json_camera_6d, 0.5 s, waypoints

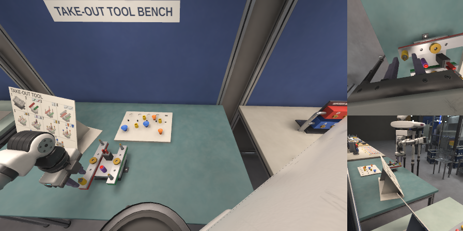R -353 233 485, 0 72 70, 3 -70 72, 36. Base. Camera 628, 0 -72 -70
{"arm": {"position": [-0.353, 0.233, 0.485], "rotation": [-0.999, -0.021, 0.026, 0.033, -0.695, 0.718], "gripper": 0.036}, "base": [0.000, 0.000, 0.000]}

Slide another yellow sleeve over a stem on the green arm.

{"arm": {"position": [-0.324, 0.137, 0.503], "rotation": [-0.999, -0.021, 0.027, 0.034, -0.696, 0.717], "gripper": 0.036}, "base": [0.000, 0.000, 0.000]}
